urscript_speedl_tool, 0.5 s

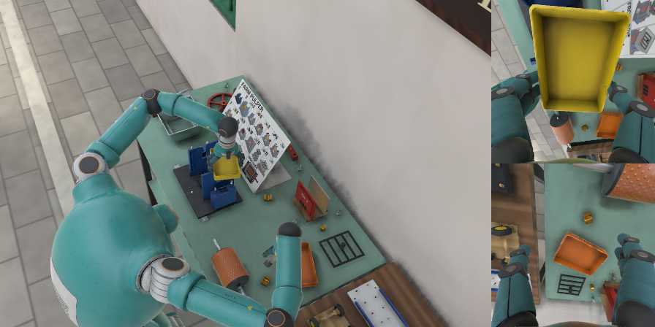R 177 1408 695, 0 100 1, -63 0 78, 126, tips 0 -75 146, 12 74 147, -12 74 147. L -26 1334 1078, -4 100 8, 98 2 20, 94, tips 0 58 146, 12 -53 147, -12 -53 147. Base. Camera 1581, 3 77 63, 100 -4 0

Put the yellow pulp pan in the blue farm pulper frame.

speedl(in_tool([0.000, 0.000, 0.000, 0.00, 0.00, 0.00]), a=5) # right
rq_move(0) # right
set_thumb([0.000, 0.000, 0.000]) # right
set_index([0.000, 0.000, 0.000]) # right
set_middle([0.000, 0.000, 0.000]) # right
speedl(in_tool([0.139, -0.056, 0.049, 0.00, 0.04, -0.46]), a=5) # left
rq_move(96) # left
set_thumb([0.000, 0.000, 0.000]) # left
set_index([0.000, 0.000, 0.000]) # left
set_middle([0.000, 0.000, 0.000]) # left
set_base([0.000, 0.000, 0.000])
